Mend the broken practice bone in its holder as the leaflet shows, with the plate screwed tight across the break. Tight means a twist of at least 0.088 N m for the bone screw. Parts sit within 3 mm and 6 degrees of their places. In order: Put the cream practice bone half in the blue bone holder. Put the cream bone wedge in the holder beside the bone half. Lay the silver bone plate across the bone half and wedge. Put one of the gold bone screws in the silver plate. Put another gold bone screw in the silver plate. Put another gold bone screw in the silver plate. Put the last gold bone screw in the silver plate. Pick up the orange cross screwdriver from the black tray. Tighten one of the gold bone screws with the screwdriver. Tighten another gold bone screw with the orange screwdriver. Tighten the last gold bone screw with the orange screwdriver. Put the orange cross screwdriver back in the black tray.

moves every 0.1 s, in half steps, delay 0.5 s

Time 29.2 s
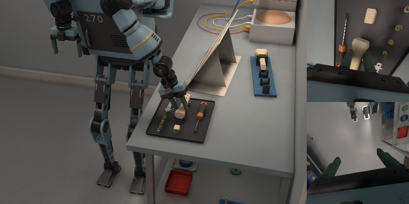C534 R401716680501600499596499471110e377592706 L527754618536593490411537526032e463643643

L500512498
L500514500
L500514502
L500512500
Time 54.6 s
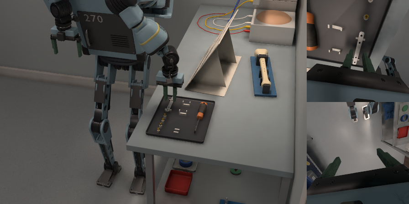C534 R401716681501600499596499471110e377593706 L515758641500600500404500527027e469641641

hold
hold
L500500500500498500495
hold
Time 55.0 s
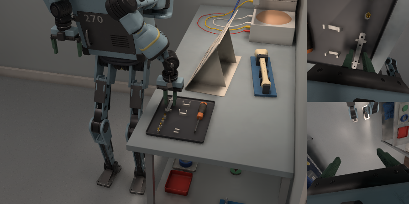C534 R401716680501600499596499471110e377592706 L515761641500600500404500527027e468644640

L500500500500500500495
hold
L500500500500500500495
hold
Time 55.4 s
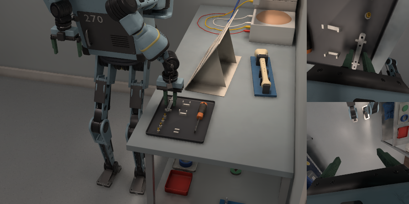C534 R401716680501600499596499471110e377592706 L515761641500600500404500527022e469645640

L500500500500500500496
hold
L500500500500500500496
L500500500500500500505
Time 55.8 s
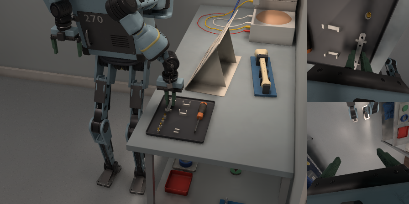C534 R401716680501600499596499471110e377592706 L515761641500600500404500527014e469645640

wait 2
L500484500
L504468499
L526462495e522464500
L551462488e543466490
L574454482500498500500e557466487
L589444477500496500500
L597442475500496500500
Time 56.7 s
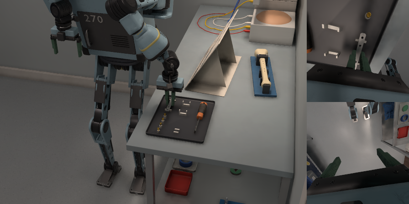C534 R401716680501600499596499471110e377592706 L515759641500600500404500527013e468642641

L599444475500496500500
L603446474
L604448478500498500500
L607452485500496500500
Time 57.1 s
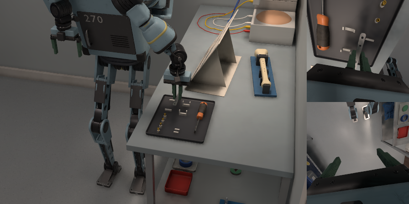C534 R401716680501600499596499471110e377593706 L528749638500600500403500526013e480634638

L610456491500496498500e577496495
L611462503500498498500e584496500
L609466518500498500500
L609474538500496500500
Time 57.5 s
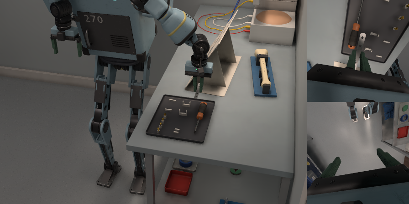C534 R401716680501600499596499471110e377593706 L551737632499600500403499524013e494631636

L602484556
L591494572500498498500
L581500584500496498500
L567506595500496500500
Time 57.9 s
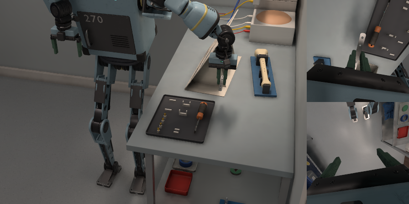C534 R401716680501600499596499471110e377592706 L575727632500600500402500521013e513630636

L558510601
L551514606500496500500
L546518609
L539518608
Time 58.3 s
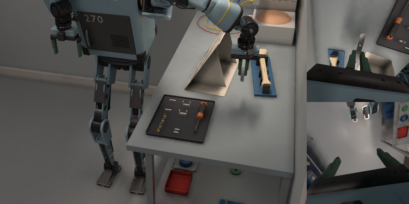C534 R401716680501600499596499471110e377592706 L597724646500600500402500519013e532631640

L533518608500496500500
L528520603
L522518592
L515514568502498498500
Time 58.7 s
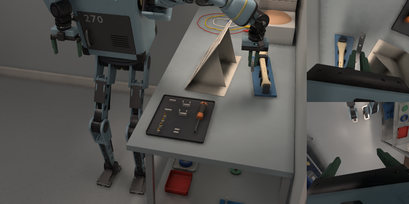C534 R401716680501600499596499471110e377592706 L610727669499600500401500516013e549632649

L511508545
L505504524500498500500
hold
hold
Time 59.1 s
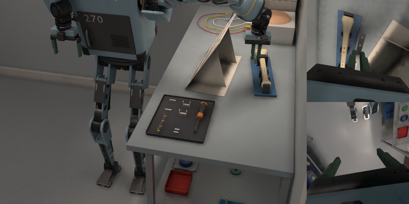C534 R401716681501600499596499471110e377592706 L617732692499600500401499515013e563635658

hold
L511504502
L525512505
L540526508
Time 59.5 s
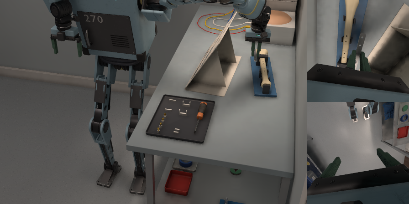C534 R401716680501600499596499471110e377592706 L618733701500600500401500513013e566637661

L549536511
L545540512
L534538508
L519532504
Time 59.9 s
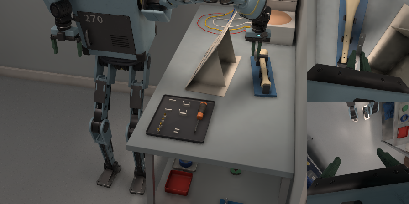C534 R401716680501600499596499471110e377592706 L620734701500600500401500513013e568639663

L508526500
L504520501
L500516502
L500510500
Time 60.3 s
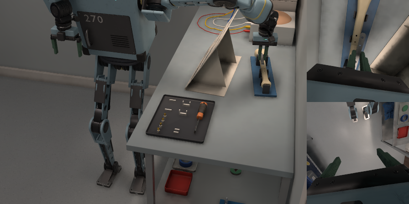C534 R401716680501600499596499471110e377592706 L630742703499600500401499513013e575647669

L500506498
L500502500
hold
hold
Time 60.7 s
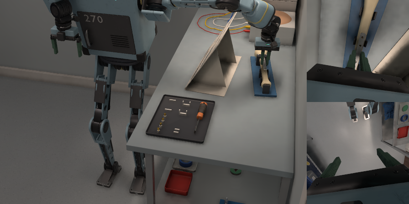C534 R401716680501600499596499471110e377592706 L632748704500600500401500513013e577649671

hold
L500502500
L498502500
L498504500
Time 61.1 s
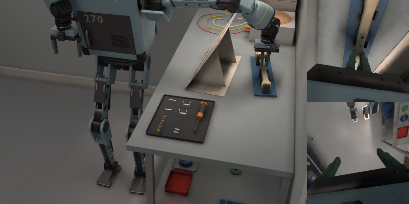C534 R401716680501600499596499471110e377592706 L632749704500600500401500513013e577650671

L500504500
L500504500
hold
hold
L500502500500498500511
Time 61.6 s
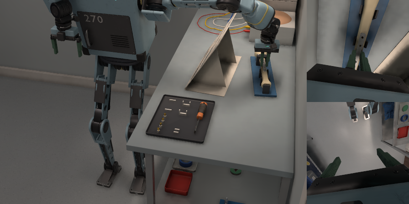C534 R401716680501600499596499471110e377592706 L631749704500600500401500513013e577650671

hold
L500502500500500500500
hold
L500494500
L500482500
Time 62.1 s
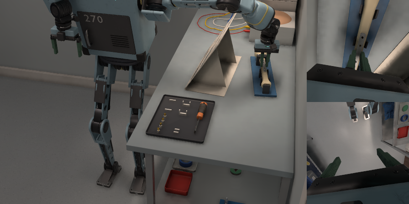C534 R401716680501600499596499471110e377592706 L631750704500600500401500513018e577650671

L492476481500492500500
L480478447500480500500
L466480417500466500500
L456480399500454500500
L464484417500460500500
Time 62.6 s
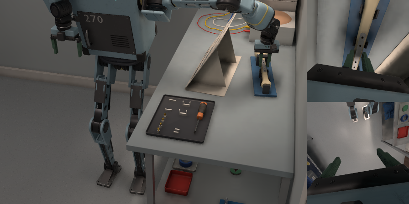C534 R401716680501600499596499471110e377592706 L631749704500600500401500513024e576649671

L483492463500480500500e481482485
Le505478515
Le510478522
Le510480522
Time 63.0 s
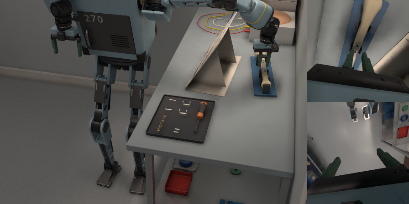C534 R401716681500600499596499471110e377592706 L626744690500600500400500493024e568643661

L500500498500500500496e508480521
L486494470500486500500e490478500
L464488428500464500500
L446482400500450500500
